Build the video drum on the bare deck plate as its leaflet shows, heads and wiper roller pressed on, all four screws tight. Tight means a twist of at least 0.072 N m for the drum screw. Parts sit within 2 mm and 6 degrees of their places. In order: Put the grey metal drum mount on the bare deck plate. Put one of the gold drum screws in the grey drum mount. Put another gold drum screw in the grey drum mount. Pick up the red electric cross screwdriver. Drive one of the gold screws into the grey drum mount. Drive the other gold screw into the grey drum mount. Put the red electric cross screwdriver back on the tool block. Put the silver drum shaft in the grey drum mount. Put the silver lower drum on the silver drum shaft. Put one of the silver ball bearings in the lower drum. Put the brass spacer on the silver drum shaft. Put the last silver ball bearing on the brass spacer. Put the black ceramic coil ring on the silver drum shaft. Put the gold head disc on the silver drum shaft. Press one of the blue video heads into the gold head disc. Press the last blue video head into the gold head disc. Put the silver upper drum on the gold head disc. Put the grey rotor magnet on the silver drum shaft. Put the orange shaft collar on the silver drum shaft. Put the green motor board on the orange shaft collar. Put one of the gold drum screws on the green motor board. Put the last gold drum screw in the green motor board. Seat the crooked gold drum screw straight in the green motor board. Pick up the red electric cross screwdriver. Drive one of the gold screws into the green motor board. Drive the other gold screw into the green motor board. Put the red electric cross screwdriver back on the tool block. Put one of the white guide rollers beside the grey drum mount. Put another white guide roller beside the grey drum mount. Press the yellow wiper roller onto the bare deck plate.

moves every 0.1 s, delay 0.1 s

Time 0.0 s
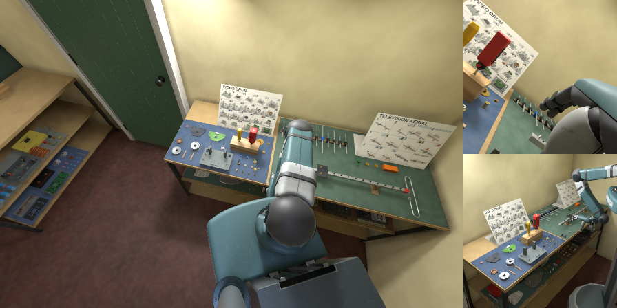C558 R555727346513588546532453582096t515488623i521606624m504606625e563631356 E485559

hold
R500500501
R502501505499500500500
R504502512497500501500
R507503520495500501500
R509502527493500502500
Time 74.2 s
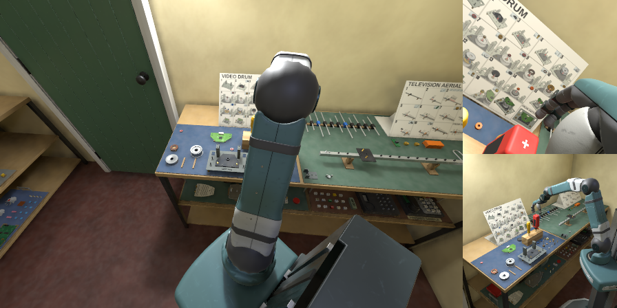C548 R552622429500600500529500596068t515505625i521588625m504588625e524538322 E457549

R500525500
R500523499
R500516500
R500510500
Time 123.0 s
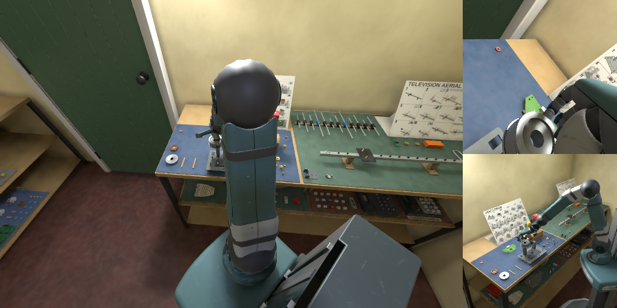C548 R489646405499600501484499599037t515511615i516581614m507545563e509533313 E457549

R527521491500505499500
R515528496499503499500
R506529499
R502527500
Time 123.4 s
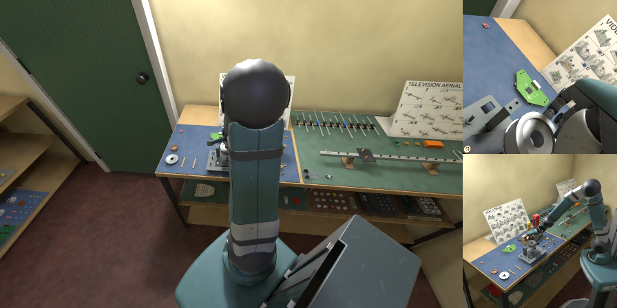C548 R498656402500600501491499600037t515511615i516581614m507545563e510536319 E457549

R501523500
R501516500
R501511499
hold
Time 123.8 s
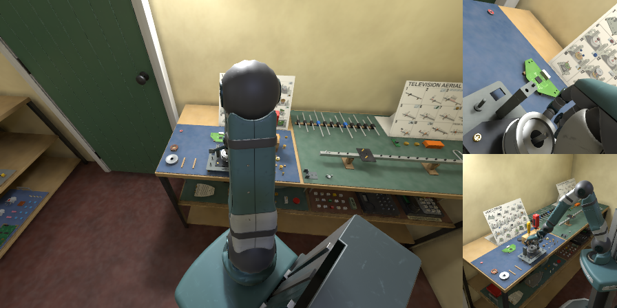C548 R499665402500600501491499600037t515511615i516581614m507545563e510539325 E457549

R500501500
hold
Rt502511499i501489497
hold
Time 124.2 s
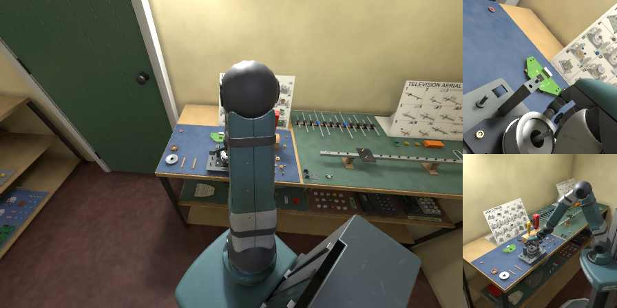C548 R499666401500600501491499600037t515511615i515581614m507545563e510539326 E457549

hold
R500500500500501501500
R500501500499501501500
R500501500
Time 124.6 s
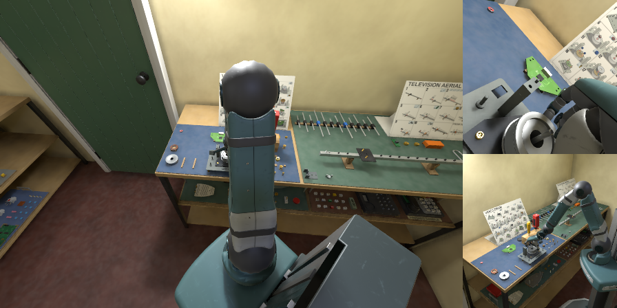C548 R499666401499600500492500600037t516511615i515581613m507545563e510539326 E457549

R500501500499501500500
R500501500499501501500
hold
R500500500499501500500
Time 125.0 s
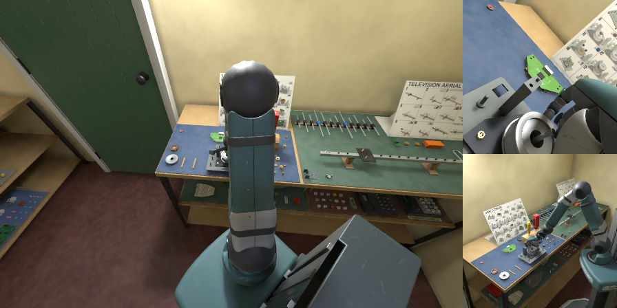C548 R499667401499600499493501600037t516511615i515581613m507545563e510539327 E457549

R500501500
R500502500500500500500
R500502500
R500502500
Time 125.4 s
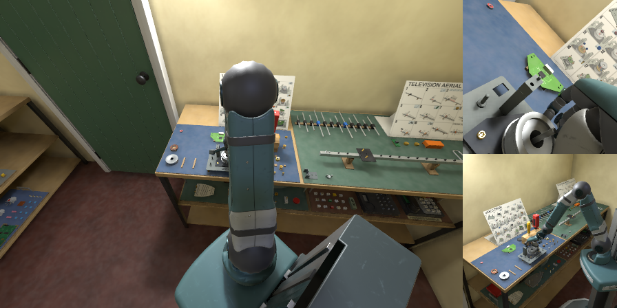C548 R499667401499600498493502600037t516511615i515581613m507545563e510540327 E457549

R500502500
R500502500
R500503500
R500503500
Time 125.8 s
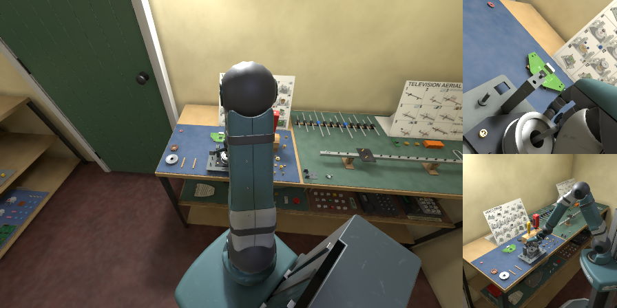C548 R499669402499600498493502600037t516511615i515581613m507545563e509540329 E457549

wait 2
Rt500509499i501492498
Rt500503500i500497500
Rt500499502i500501502
Rt500497505i500503505
Rt500496508i500503508
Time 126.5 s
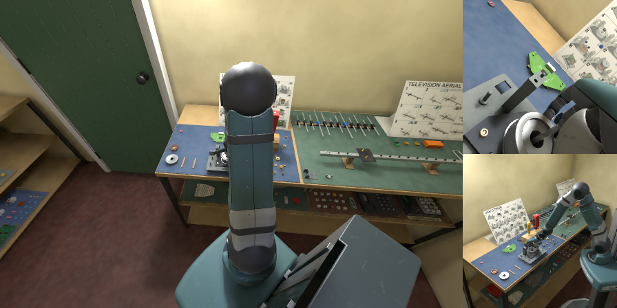C548 R499669402499600498493502600040t516509617i515583616m507545563e509540329 E457549

Rt497494508i501504510m500499505
Rt500497505i500503507m500499506
Rt502499501i500504503m500500506
R500499500t503500500m500500506
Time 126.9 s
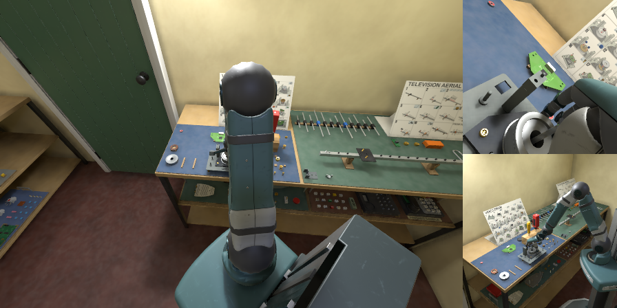C548 R499669402499600498493502600047t515504625i515589626m507544568e509541329 E457549

R500493500m500500505
R500485500t499499500m500500504
R500475499
R498468501t499501498i500498496
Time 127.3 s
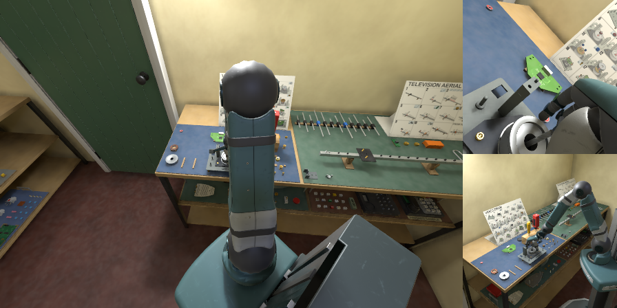C548 R499663401499600499493501600049t516503625i515590626m507544574e510538323 E457549

R491467508500498500500t500508493i500489484
R481471517500496500500t500512484i501489483
R471482526500494500500t500510484i501491487
R464494531500493500500t500509489i501491496
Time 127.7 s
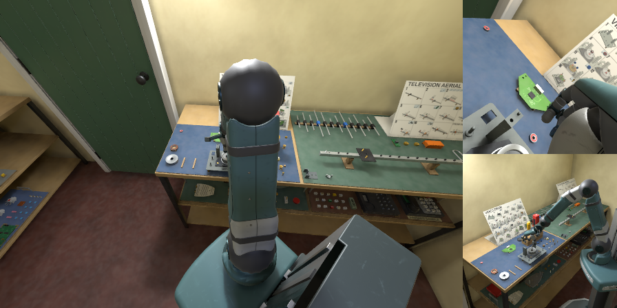C548 R492651408499600499488501599030t516516611i516577608m507544574e508536320 E457549

R461504534501493500500t500507497i500497500
R461509534501493500500t501507498i501494498m500500499
R461511533501493500500t501503499i501496499m500499500
R461513533501494500500i500497500
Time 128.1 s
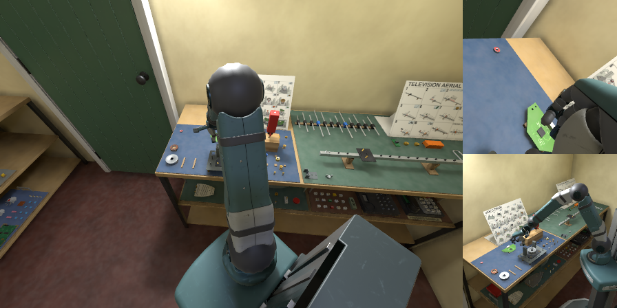C548 R476654423499600499477501597018t517523606i517570607m507544573e502543332 E457549

R461515533501495500500i500499501m500500501
R462516532502495500500t500501500i500498500
R462516532502495501500t500508498i501491497m500500498
R462517532502495501500t500502500i500498499m499500500
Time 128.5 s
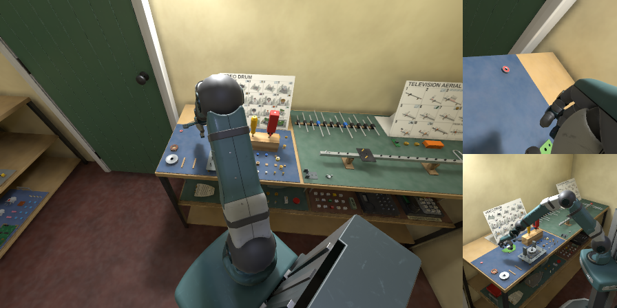C548 R460660437500600499470500595014t517525606i517566607m507544574e494555344 E457549

R463518532501496500500i499503501
R463519532501496500500i499505502m500500501
R464520532502496501500
R464520531502496501500
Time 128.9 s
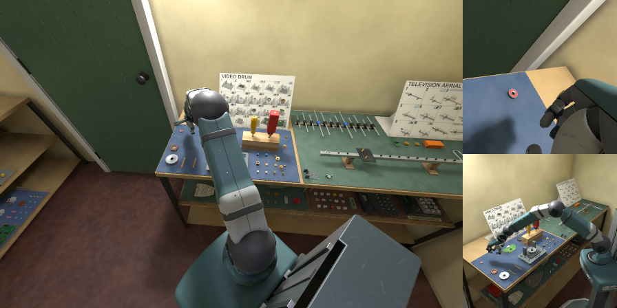C548 R445668451500600500464500593015t517526606i517568608m506543574e486571355 E457549

R469518527502497500500
R474515523501498500500
R481511517501498501500
R487508511
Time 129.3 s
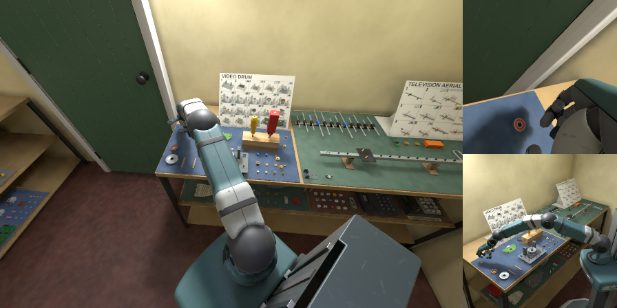C548 R433674461500600500460500592015t517525606i517568608m506543574e481589361 E457549

R494504505
R498501502
hold
hold
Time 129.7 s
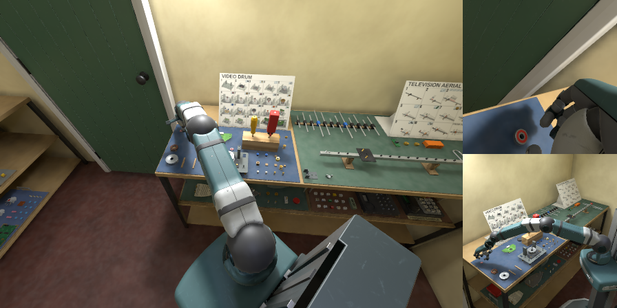C548 R432675463499600501460499592015t517525606i517568608m506543574e480592361 E457549

R498504499
R495508499500499500500
R494510500
R495510500
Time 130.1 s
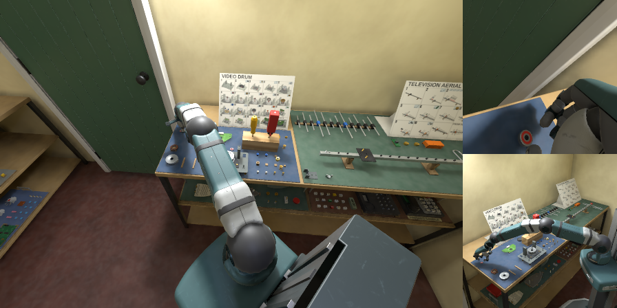C548 R430678463499600501459499591015t517525606i517568608m506543574e479594362 E457549

R497510500
R499510500
R500508500
R500504500
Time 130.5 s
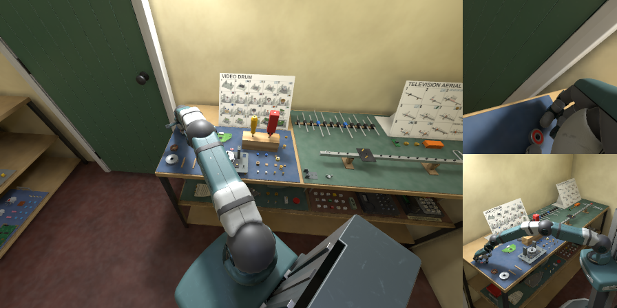C548 R429682463499600501459499591015t517525606i517568608m506543574e479597362 E457549

hold
hold
Rt501505500i501495500
hold
Ri500495500
